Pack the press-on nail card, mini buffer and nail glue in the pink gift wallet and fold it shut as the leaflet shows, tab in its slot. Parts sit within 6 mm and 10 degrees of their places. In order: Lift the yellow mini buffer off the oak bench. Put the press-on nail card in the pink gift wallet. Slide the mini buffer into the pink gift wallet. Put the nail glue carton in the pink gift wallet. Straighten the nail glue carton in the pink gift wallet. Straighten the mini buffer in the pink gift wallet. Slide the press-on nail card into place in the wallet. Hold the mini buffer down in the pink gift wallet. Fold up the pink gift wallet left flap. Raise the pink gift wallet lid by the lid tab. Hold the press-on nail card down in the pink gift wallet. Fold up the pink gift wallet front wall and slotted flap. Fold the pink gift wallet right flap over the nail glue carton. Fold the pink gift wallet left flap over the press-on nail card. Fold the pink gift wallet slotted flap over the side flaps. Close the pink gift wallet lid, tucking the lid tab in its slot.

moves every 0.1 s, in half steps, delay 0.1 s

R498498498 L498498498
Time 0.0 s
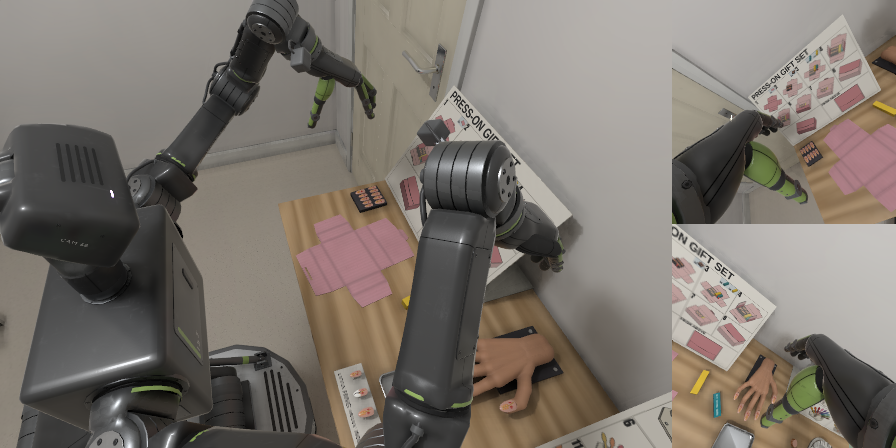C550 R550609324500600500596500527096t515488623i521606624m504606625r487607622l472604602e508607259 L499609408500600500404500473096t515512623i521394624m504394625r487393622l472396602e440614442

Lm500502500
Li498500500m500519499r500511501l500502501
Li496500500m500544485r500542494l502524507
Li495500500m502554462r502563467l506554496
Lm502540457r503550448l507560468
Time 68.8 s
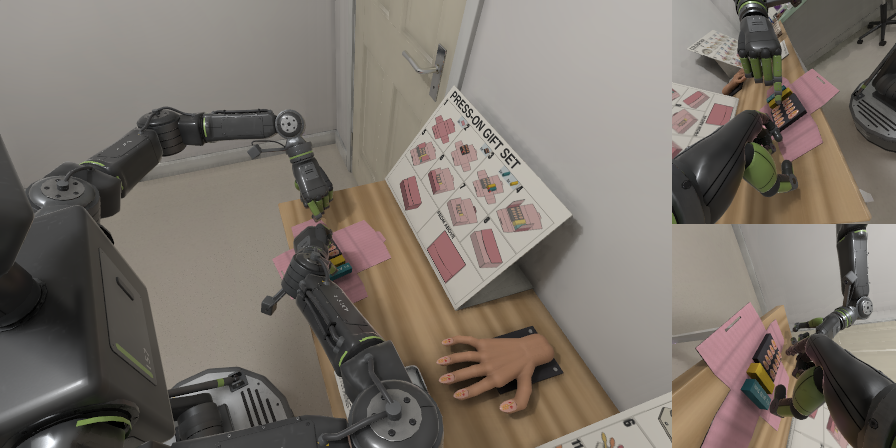C550 R489674372546582534451492587035t517522607i515600625m506543574r490540566l479539559e510610270 L480680408504600493456508589018t517476606i517430607m506456574r490460566l478461560e396633430

Ri499502498m500500501r500500501
Rt500498501i500505498m500500501
Ri500498499
Rt500499500i500495500
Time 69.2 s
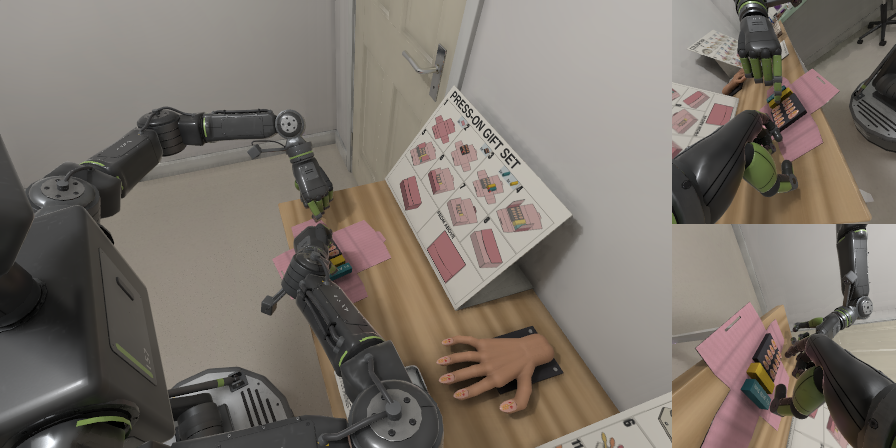C550 R489674372546582534451492587031t517524607i515595625m506543575r490540566l479539560e510610270 L480680408504600493456508589018t517476606i517430607m506456574r490460566l478461560e396633430

Rt500497500i500495499
Rt499495500i500495495
Ri500495493
Ri500496492
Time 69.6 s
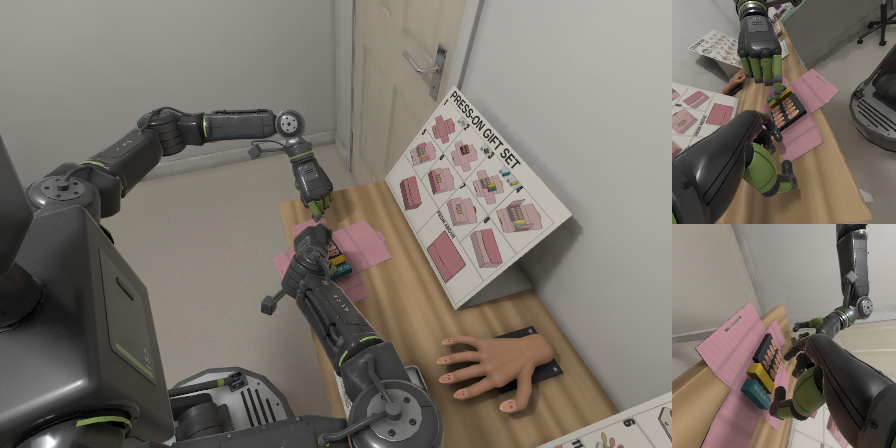C550 R489674372546582534451492587030t516520607i515587622m506543574r490540566l479539560e510610270 L480680408504600493456508589018t517476606i517430607m506456574r490460566l478461560e396633430

Rt500499500i500496492
Ri500496493
Ri500496493
Ri501496495
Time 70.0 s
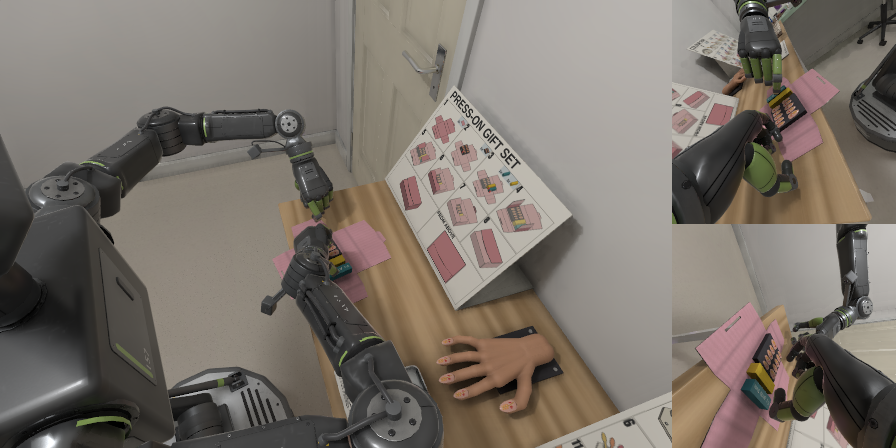C550 R489674372546582534451492587029t516518607i515581612m506543574r490540566l479539560e510610270 L480680408504600493456508589018t517476606i517430607m506456574r490460566l478461560e396633430

Ri501496497
Ri501496499
Ri500496500
Ri500495500
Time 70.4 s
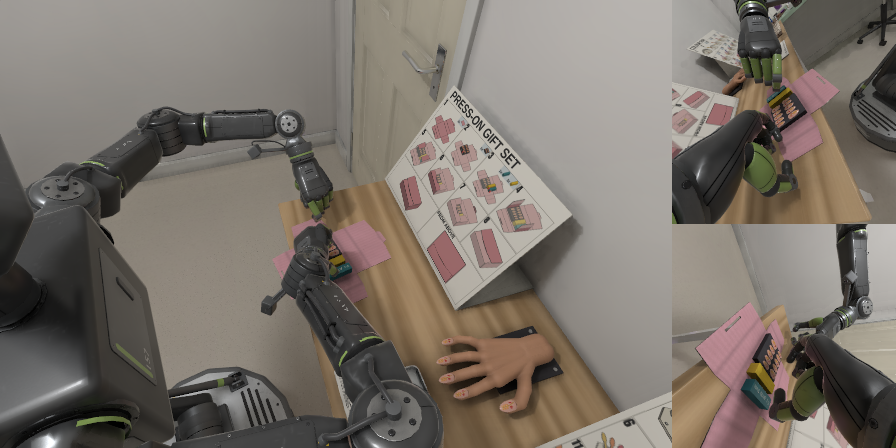C550 R489674372546582534451492587027t516518607i516576608m506543574r490540566l479539560e510610270 L480680408504600493456508589018t517476606i517430607m506456574r490460566l478461560e396633430

Ri500495500
Ri501495500
Ri501495500
Ri501495500
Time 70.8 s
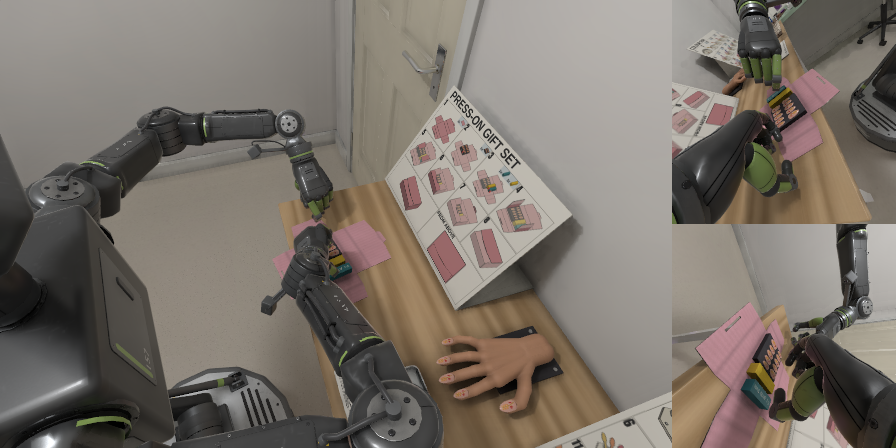C550 R489674372546582534451492587023t516518607i517569608m506543574r490540566l479539560e510610270 L480680408504600493456508589018t517476606i517430607m506456574r490460566l478461560e396633430

Ri500495500
Ri500495500
Ri500495500
R498508498i501495500 L500506498
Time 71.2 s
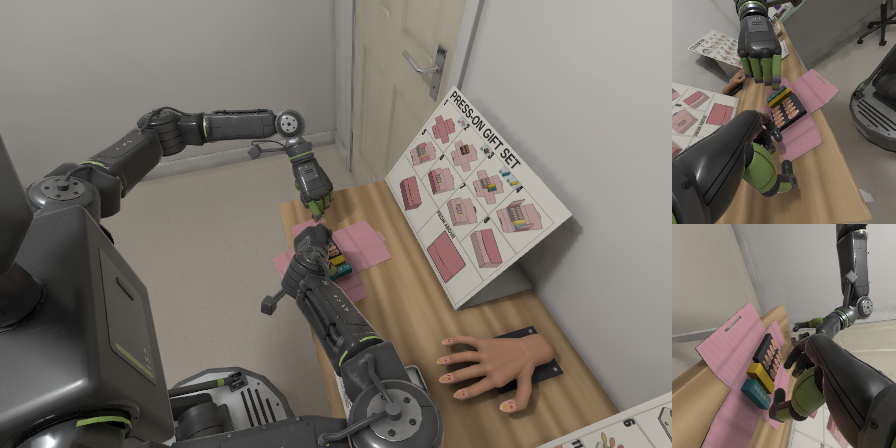C550 R489674372546582534451492587020t516518607i518563608m506543574r490540566l479539560e510610270 L480680408504600493456508589018t517476606i517430607m506456574r490460566l478461560e396633430

R499520496i501495500 L499518496
R499528496t501507498i501495497m500500499r500500499l500500499 L501528494
R499530496t501516496i502489493m500500497r500500497l500500497 L501530494
R497520496t501511500i500499500m500501500r500501500l500499500 L501522494
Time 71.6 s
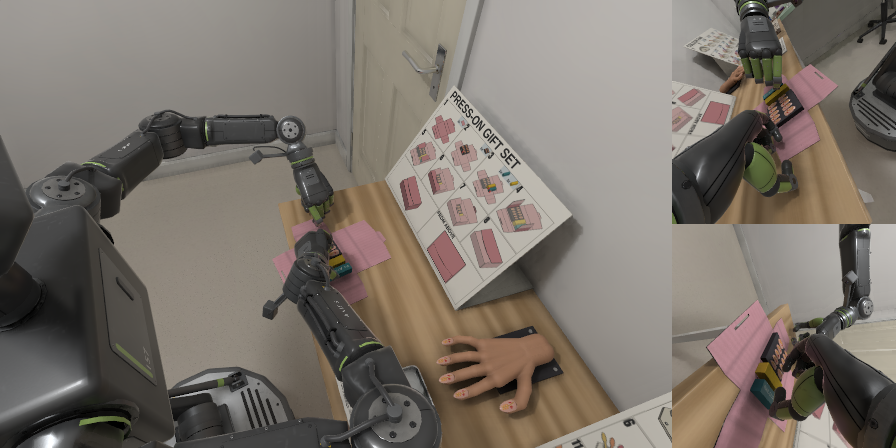C550 R489679371546582534451492587013t517522606i519557606m506543574r490540566l479539559e510614270 L480685407504600493456508589018t517476606i517430607m506456574r490460566l478461560e397635429

Rt501510501m500500501r500500501
Ri499502503
R500498498t501507496i502491495m500500499r500500498l501501499
Rt500501500i500500501m500500501r500500501l500501500
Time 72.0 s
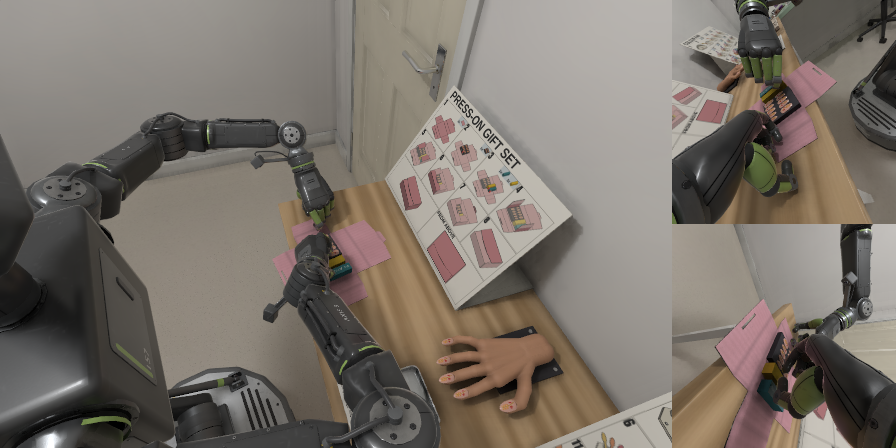C550 R489681371546582534451492587000t518535606i519555607m506543574r490540566l478539560e510616270 L480687407504600493456508589018t517476606i517430607m506456574r490460566l478461560e397636429

R498504498t500503501i500498502m500500501r500500501e499498506
R496514501i499500503l500500501
R496518503t500503501
R496526501t500504501
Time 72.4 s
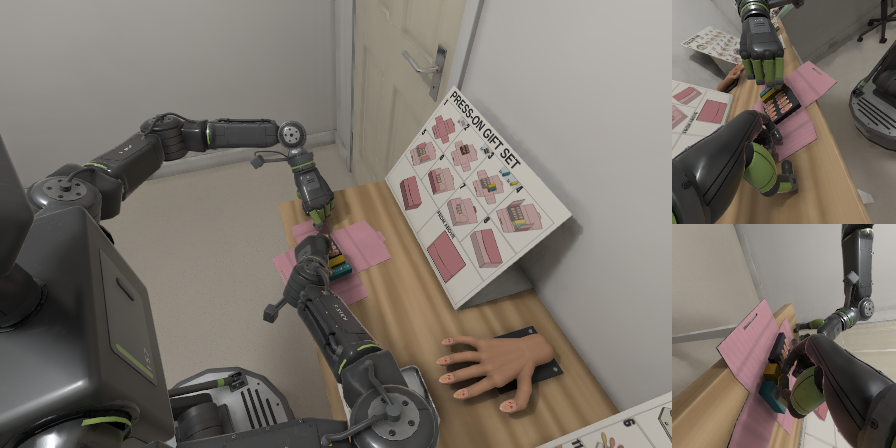C550 R489682372546582535451491587000t517539606i520550606m506543574r490540566l479539560e510617270 L480687407504600493456508589018t517476606i517430607m506456574r490460566l478461560e397636429

R496528499 L501502496
Rt501503501 L505510493
Rt501503501 L507510491
L506504487
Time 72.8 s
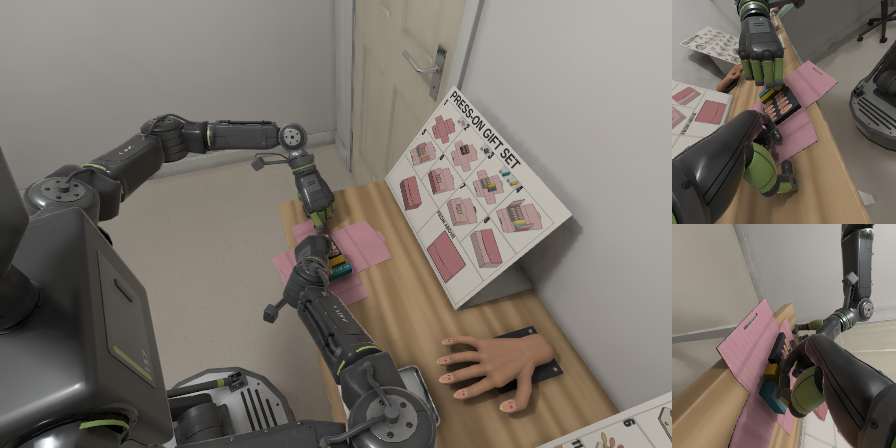C550 R489682372546581535451491587000t516540605i520551606m506543574r490540566l479539560e510618271 L481688406504600493456508589018t517476606i517430607m506456574r490460566l478461560e398637429

L504496487
L503490492
L503484492500502500500
L505480489t501499499
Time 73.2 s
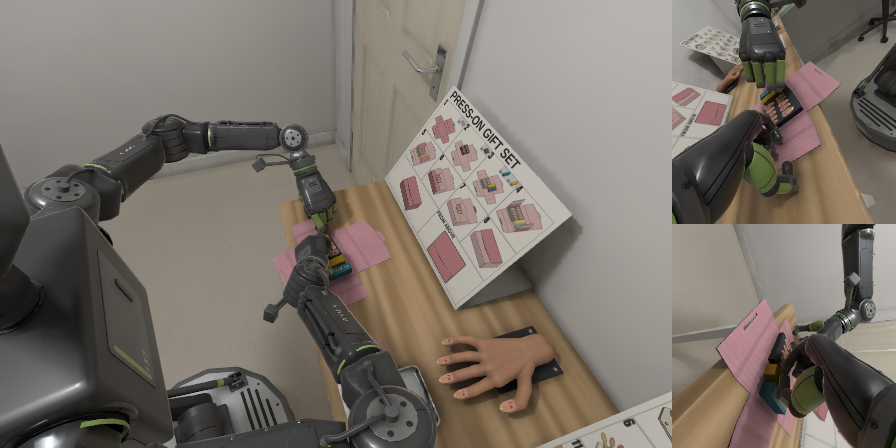C550 R489682372546581535451491587000t516540605i520551606m506543574r490540566l479539560e510617271 L481687404504600493456507589020t516478607i517430607m506456574r490460566l478461560e398637429

Rt502506497i500496498m500500499r500500499l500500499 L506480487t501498499
Rt503514491i502488493m500500497r500500497l500500497 L510478483
Rt505521485i504482487l501500497 L511480478t500496498
Rm500500497r500500497 L511482474
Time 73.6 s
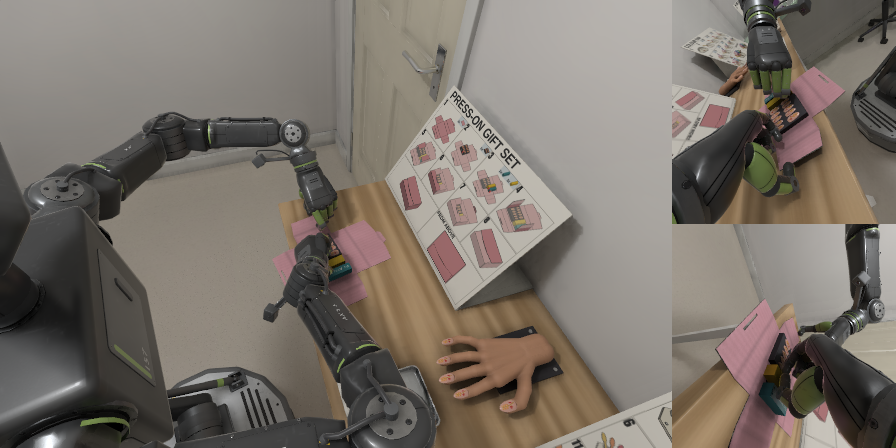C550 R489682372546582535451491587000t517540604i520551605m506543572r490540564l478539558e510618271 L482683403504600494456507589022t518480608i517430607m506456574r490460566l478461560e399636429

Rm500500497r500500497l501501498 L507486481t500495497
Rt504520487m500500497r500500497l501500498 L501490494t500495498
Rm500500497r500500497l500500498 L494498513496500499500t500496499e490494503
R497526494m500500497r500500497l500500498 L488506532487500494500t500500501
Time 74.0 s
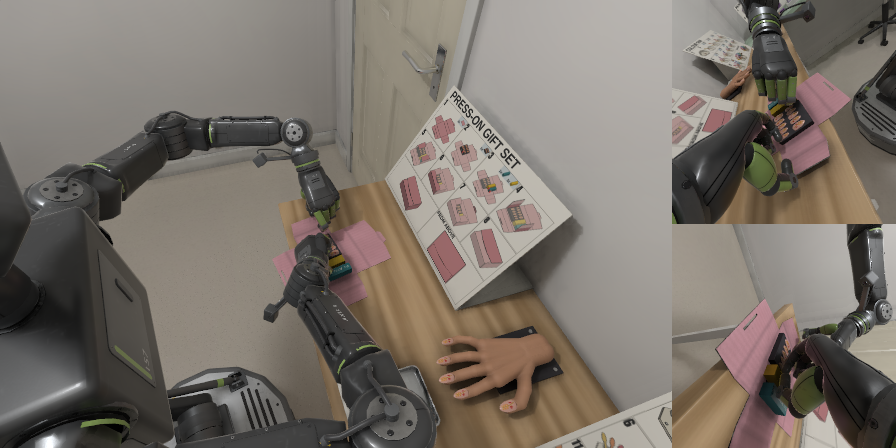C550 R489682372546582535451491587000t517541604i520551605m506544569r490540561l479540555e510618271 L483680401504600493457508590016t517474605i517430607m506456574r490460566l478461560e400635429

Rm500500497l500500498 L488520532483500492500t500502501
Rm500500497r500501497l500501498 L491534519481500491500t500502501
Rm500500497l500501498 L498528500483500492500
Rm500501498 L506512483489500495500t500501501
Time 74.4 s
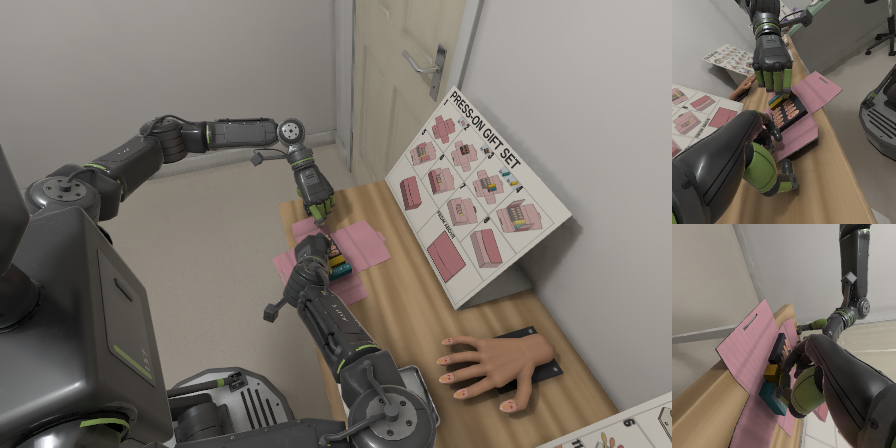C550 R489682372546582535451491587000t517541604i520551605m507544564r490541557l479541552e510618271 L481686405511597479458524587018t517476606i517430607m506456574r490460566l478461560e396639428

Rm500501498r499501499l500501499 L511496476
Rm500501499 L511492476
Rr500502499 L508492485
L503494494
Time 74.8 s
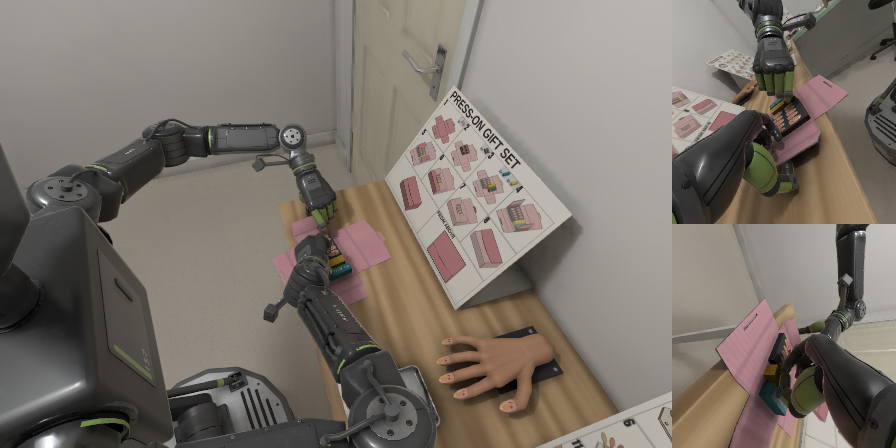C550 R489682372546582535451491587000t517541604i520551605m507545563r490541556l478542551e510618271 L483685401511597477458525587018t517476607i517430607m506456574r490460566l478461560e397640428

hold
L500498498502498500500
Lt499500499
hold
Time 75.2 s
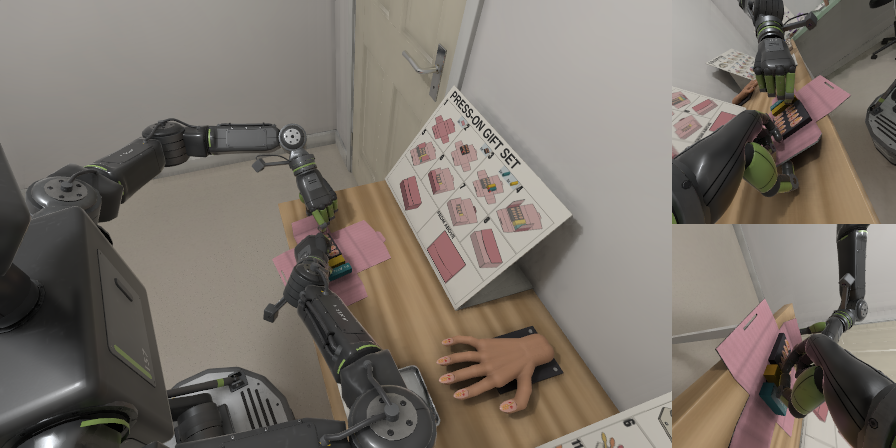C550 R489682372546582535451491587000t517541604i520551605m507545563r490543556l478542551e510618271 L484685401512597478457525587019t517476607i517430607m506456574r490460566l478461560e397639428

hold
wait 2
L502500500
hold
hold
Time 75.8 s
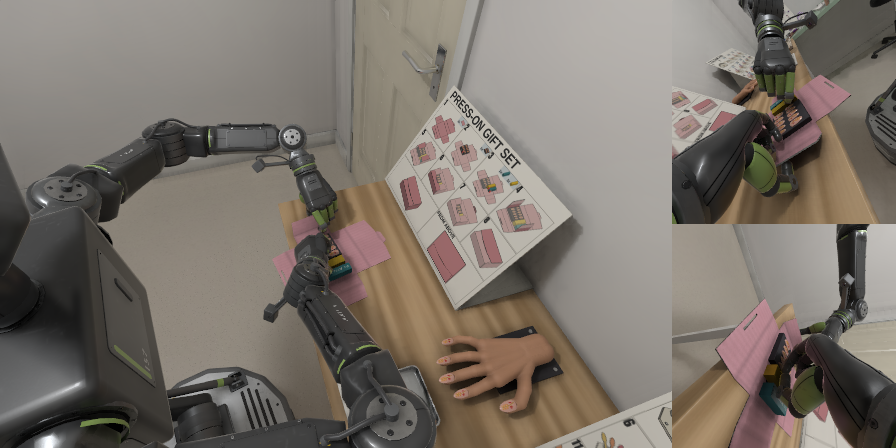C550 R489682372546582535451491587000t517541604i520551605m507545563r490543556l478542551e510618271 L484685401512597478457525587019t516477606i517430607m506456574r490460566l478461560e397639428

L500498500t500499500i500501500
Lt501495500i500505500
hold
Lt500501500i500505500
Li501505500
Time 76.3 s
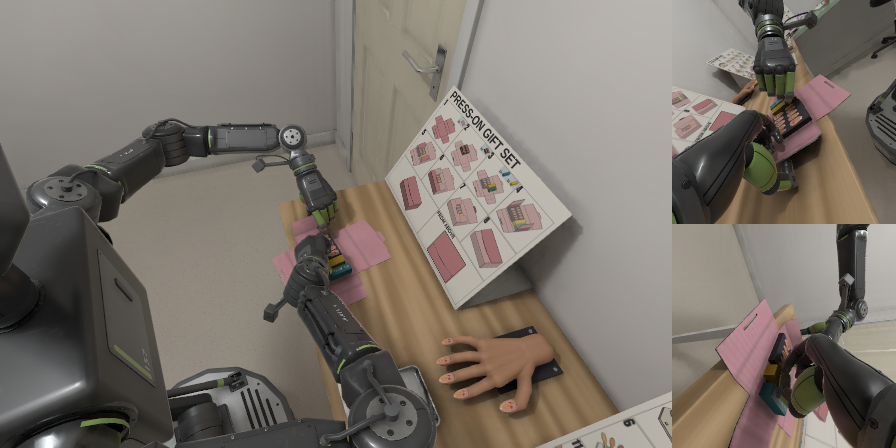C550 R489682372546582535451491587000t517541604i520551605m507545563r490543556l478542551e510618271 L484685401512597478457525587013t517474606i517434607m506457574r490460566l478461560e397639428

Li501505500
Li501505500
Li500505500
Li500505500
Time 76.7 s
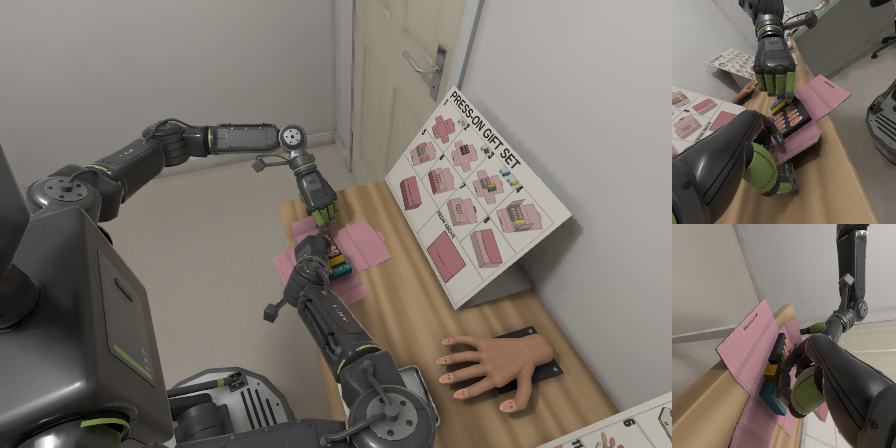C550 R489682372546582535451491587000t517541604i520551605m507545563r490543556l478542551e510618271 L484685401512597478457525587013t517476606i518441608m506457574r490460566l478461560e397639428

Li500505500
Li500505500
Li500505500
Lt500499500i500501499
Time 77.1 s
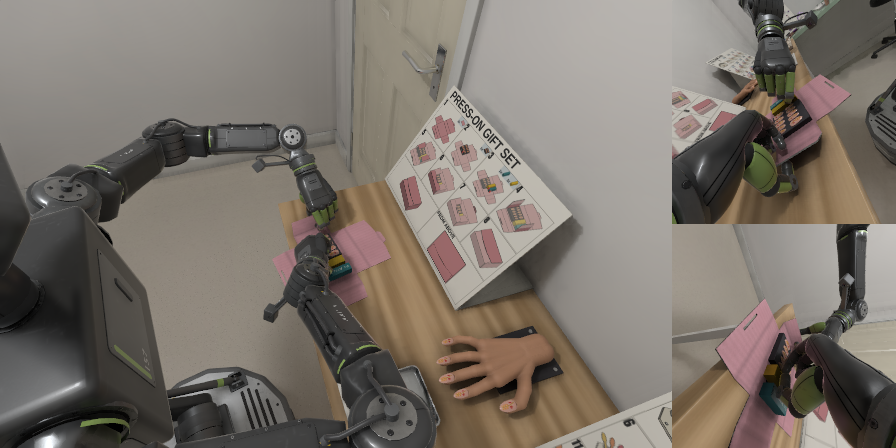C550 R489682372546582535451491587000t517541604i520551605m507545563r490543556l478542551e510618271 L484685401512597478457525587010t517476606i519446608m506457574r490460566l478461560e397639428

Lt501494499i501504497m500500499r500500498l501500499
Lt501488497i502508495m500500497r500500497l501500497
Lt502484494i503512492m500500497r500500497
Lt501488495i501509494m500500497r500500497l501500497
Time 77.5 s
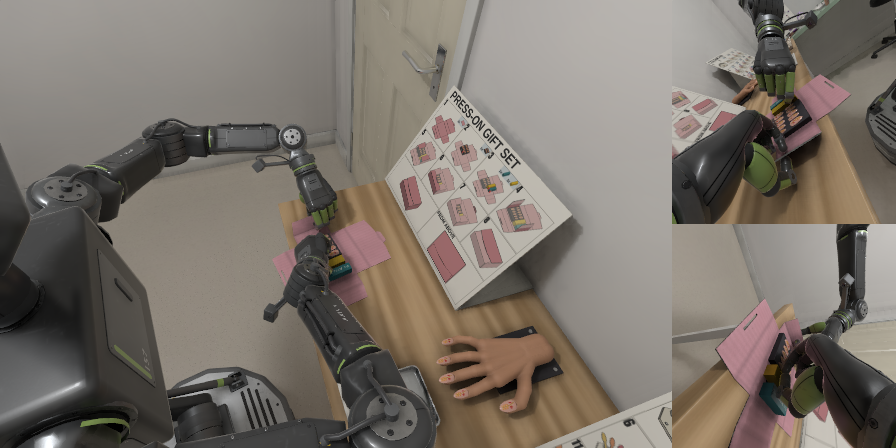C550 R489682372546582535451491587000t517541604i520551605m507545563r490543556l478542551e510618271 L484685401512597478457525587000t518468605i521452605m506457572r490460564l479461557e397639428

Lt502487495i502512493m500500497r500500497l501500497
Rt504520487r499501500 Lm500500497r500500497
Lt501488495i503515491m500500497r500500497l500500498
Lt501488493i503515489m500500497r500499497l500500498
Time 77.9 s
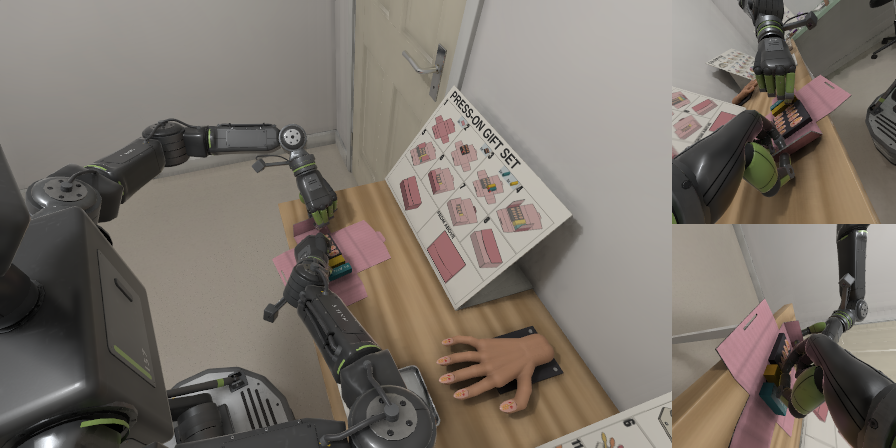C550 R489682372546581535451491587000t517541604i520551605m507545563r490543556l478542551e510618271 L484685401512597478457525587000t518465606i520451606m506456569r490460560l479461555e397639428

L500502502505500503500m500500497l500499498
L498504500511500507500
L500506500515500508500m500500497r500499498l500499499
L500506500517500508500
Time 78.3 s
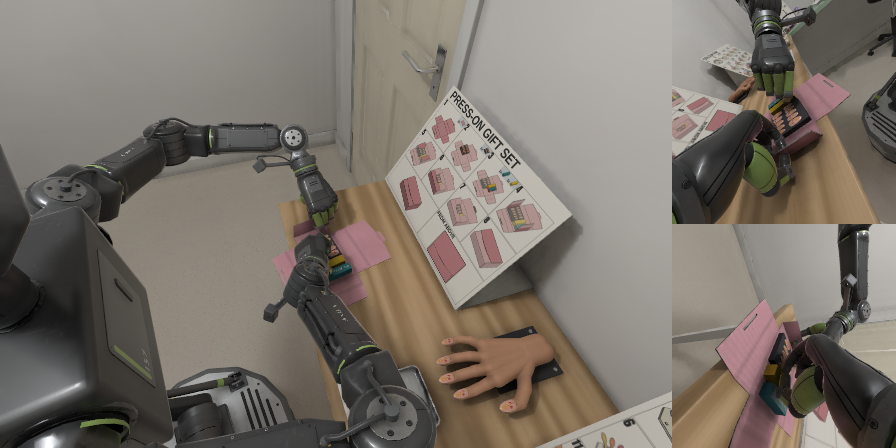C550 R489682372546582535451490587000t517541604i520551605m507545563r490543556l478542551e510618271 L484685401509598483457519588000t517465606i520452607m507456565r490459558l479460552e398639428

L500508502519500507500
L498510502517500510500m500499499r499499499l500499499
L498510502513500508500
hold
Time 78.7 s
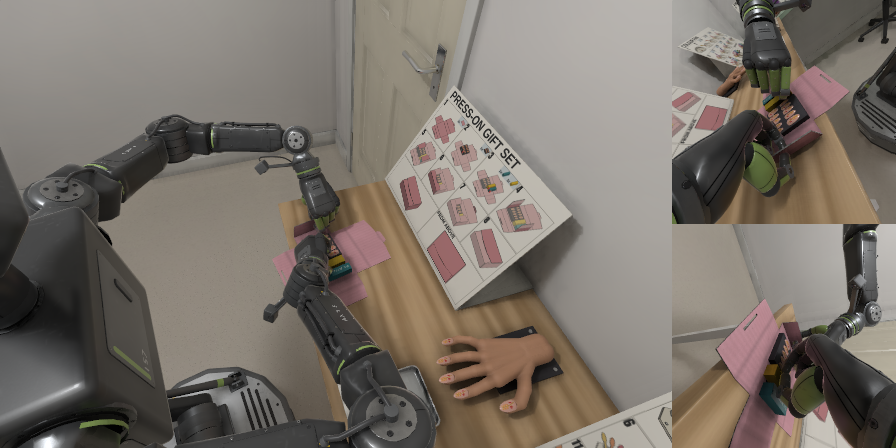C550 R489682372546581535451490587000t517541604i520551605m507545563r490543556l478542551e510618271 L484686400503600495456506590000t517465606i520452607m507456563r490458556l478459551e401637428

hold
L497498506496500499500e492494503
L497488506491500495500
L498480502491498495500
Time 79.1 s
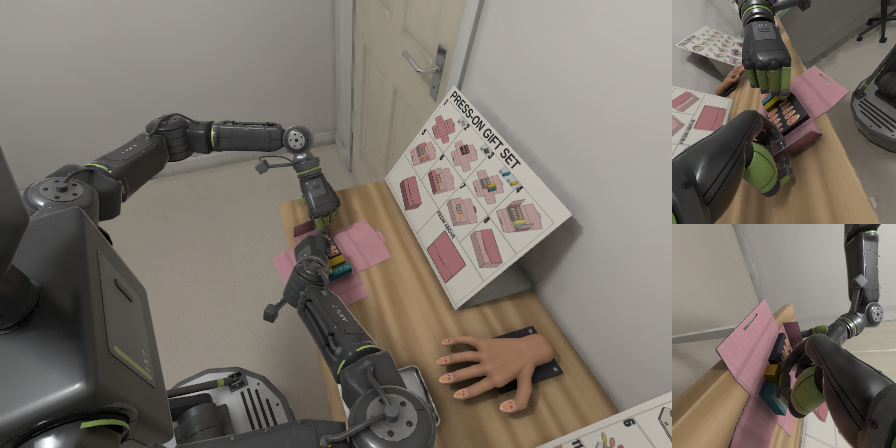C550 R489682372546581535451490587000t517541604i520551605m507545563r490543556l478542551e510618271 L484685401503600494457507590000t517465606i520452607m507455563r490458556l478459551e401636428

L502476498496498499500
L505476491505500503500t501489494i503515487r500499500l500499500
L506476485513500506500
L509480481519500507500
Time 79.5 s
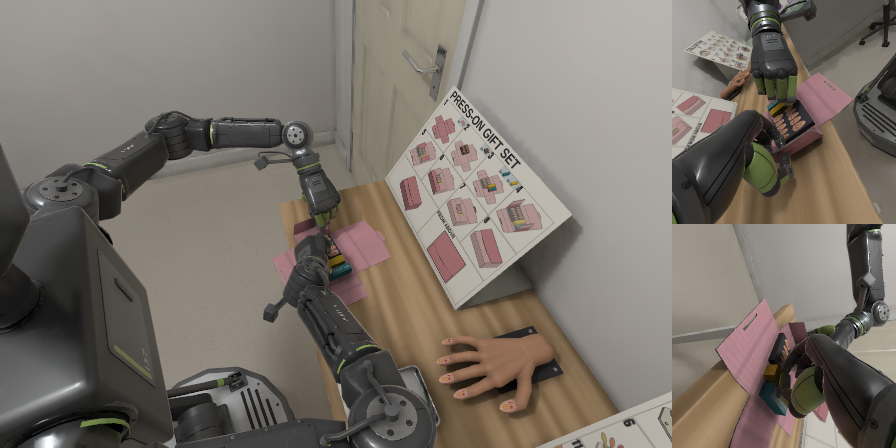C550 R489682372546582535451491587000t517541604i520551605m507545563r490543556l478542551e510618271 L484681399503600494456507590000t517465606i520452607m507455563r490458556l478458551e401635429

L511484476521500509500
L511488474524500511500
L511494474524500511500
L508498483515500508500
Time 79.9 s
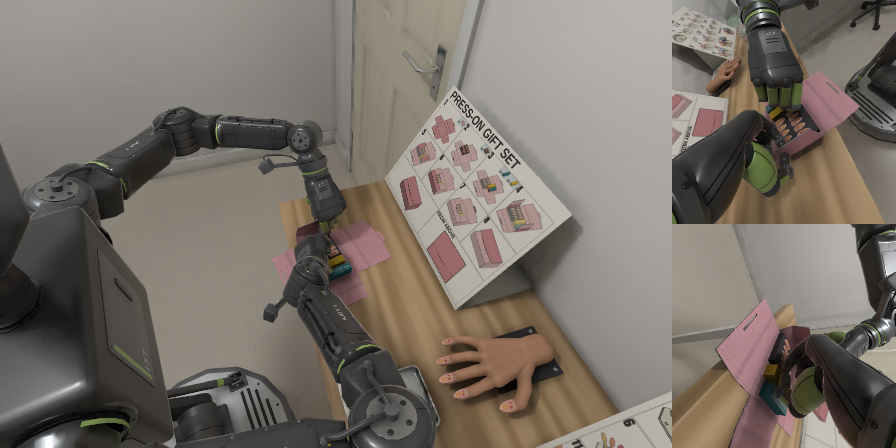C550 R489682372546582535451491587000t517541604i520551605m507545563r490543556l478542551e510618271 L486679395495599510456489589000t517465606i520452607m507455563r490457556l478458551e407631428

L503498490506500503500i504515486
hold
L500500498
L500500498
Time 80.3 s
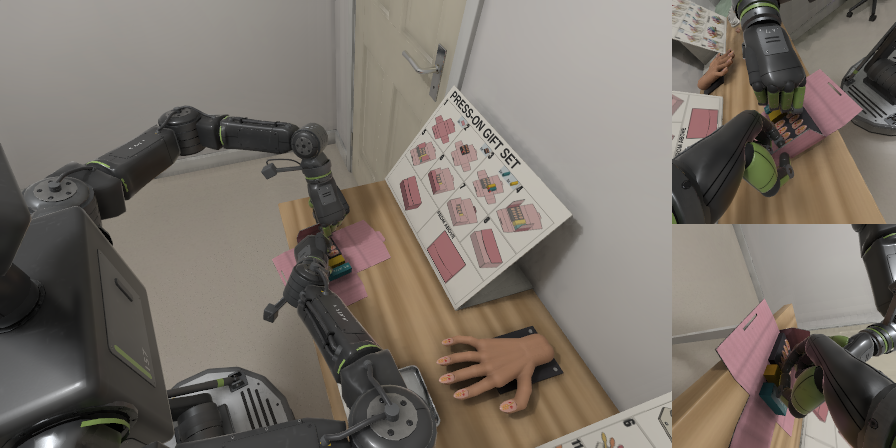C550 R489682372546582535451491587000t517541604i520551605m507545563r490543556l478542551e510618271 L487678394493599515456483588000t517465606i520452607m507455563r490457556l478458551e411630427

hold
L500500500t501492497i503512490
L497498508494500497500t500497499i501505497
L494496517487500494500t500501500i500499500
L493490523483500492500t500503500i499497501
L493480523483500492500t500505500i499495501
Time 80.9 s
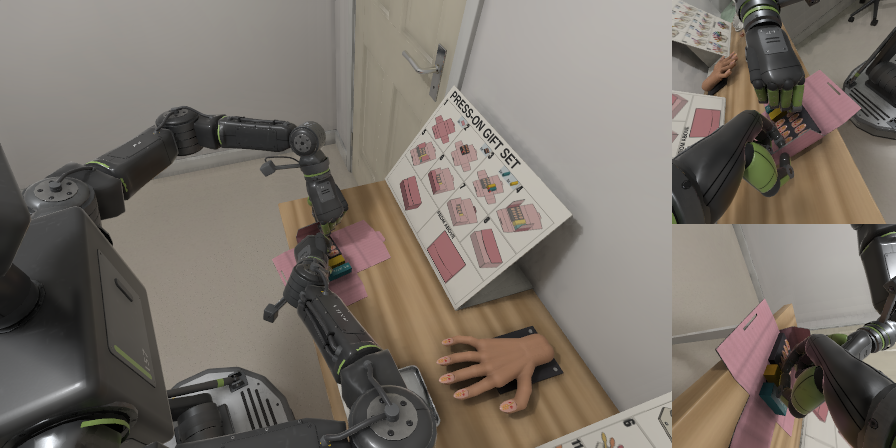C550 R489682372546582535451490586000t517541604i520551605m507545563r490543556l478542551e510618271 L486678395495599511456488589000t517465606i520452607m507455563r490457556l478458551e408631428

L498462514487500494500t499516501i497478500m500499503r500501502l501502503
L510450501491500495500t498518502i497476499m500501504r500502506l500501503e503480504
L542464494497500496500t499511500m500501508r500501504l500501504
L573488490501500496500t500501499i499494500m500501508l500501502
